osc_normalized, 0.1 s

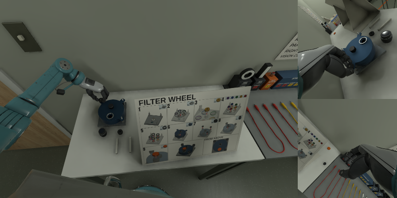R 468 -439 343, 0 0 -100, 92 39 0, 34, tips 15 22 125, 24 72 125, 6 71 125. L 498 337 67, 0 -1 -100, -24 97 -1, 16, tips 15 -31 125, 25 -63 126, 7 -62 125. Base. Head 10 52. Camera 122 13 620, 60 11 -79, 18 -98 0

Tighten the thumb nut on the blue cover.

[0.000, 0.000, 0.000, 0.000, 0.000, 0.000, 0.28, 0.000, 0.000, 0.000, 0.000, 0.000, 0.000, 0.000, 0.000, 0.000, 0.000, 0.000, 0.000, 0.000, 0.000, 0.042, 0.95, 0.018, 0.056, 0.013, 0.006, -0.037, 0.006, -0.006, -0.025, 0.006, 0.000, 0.000, 0.000, 0.000, 0.000]
